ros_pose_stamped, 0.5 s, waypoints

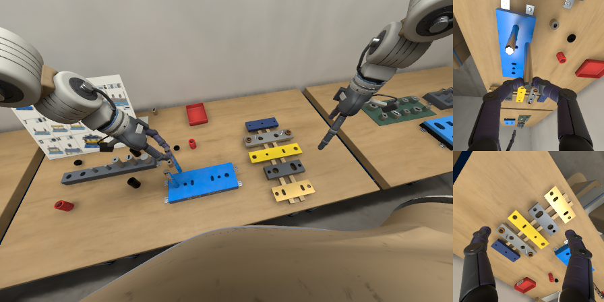R 329 -404 235, 0 0 -100, -70 71 0, 126, tips 0 -74 146, 0 74 147. L 378 102 217, 9 -39 -92, 98 22 0, 12, tips 0 14 145, 0 -15 146. Base. Head -13 56. Camera 88 -17 598, 54 -13 -83, -23 -97 0
right_pose: {position: {x: 0.3289, y: -0.4036, z: 0.2347}, orientation: {x: 0.381, y: -0.925, z: -0.001, w: 0.000}}
right_gripper: {position: 0.1261}
right_thumb: {thumb_x: 0.0000, thumb_y: -0.0744, thumb_z: 0.1461}
right_index: {index_x: 0.0000, index_y: 0.0737, index_z: 0.1467}
left_pose: {position: {x: 0.3776, y: 0.1018, z: 0.2171}, orientation: {x: 0.613, y: 0.764, z: -0.127, w: 0.158}}
left_gripper: {position: 0.0118}
left_thumb: {thumb_x: 0.0000, thumb_y: 0.0137, thumb_z: 0.1454}
left_index: {index_x: 0.0000, index_y: -0.0147, index_z: 0.1460}
base: {forward: 0.0000, left: 0.0000, turn_left: 0.000}
head: {pan: -0.229, tilt: 0.983}

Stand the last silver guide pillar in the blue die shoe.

right_pose: {position: {x: 0.3288, y: -0.4042, z: 0.2344}, orientation: {x: 0.381, y: -0.925, z: -0.001, w: 0.000}}
right_index: {index_x: 0.0000, index_y: 0.0736, index_z: 0.1468}
left_pose: {position: {x: 0.3448, y: -0.0477, z: 0.2089}, orientation: {x: 0.681, y: 0.703, z: -0.140, w: 0.148}}
left_gripper: {position: 0.0004}
left_thumb: {thumb_x: 0.0000, thumb_y: -0.0030, thumb_z: 0.1375}
left_index: {index_x: 0.0000, index_y: 0.0100, index_z: 0.1340}
base: {forward: 0.0000, left: -0.0002, turn_left: 0.000}
